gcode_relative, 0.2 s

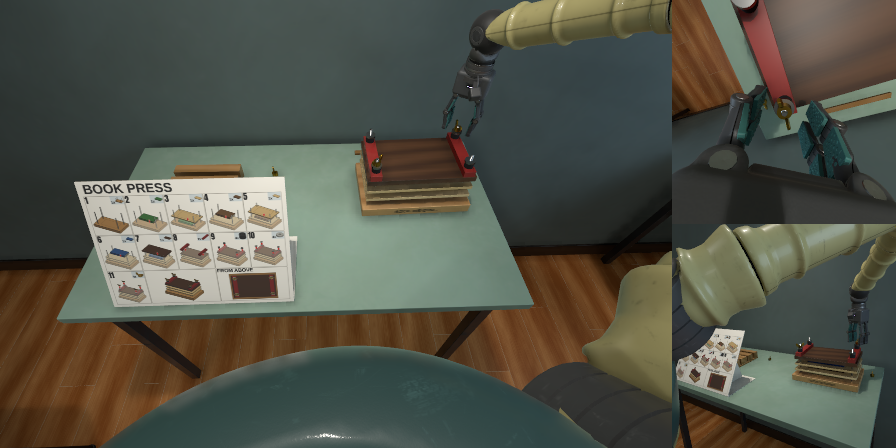R 787 -542 193, 0 -1 -100, 72 70 0, 54. Head -14 52. Camera 124 -20 723, 60 -15 -79, -25 -97 0

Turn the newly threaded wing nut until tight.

G91 G1 X-0.8 Y-0.7 Z0.2 A0.0 B0.1 C21.9 S53.8
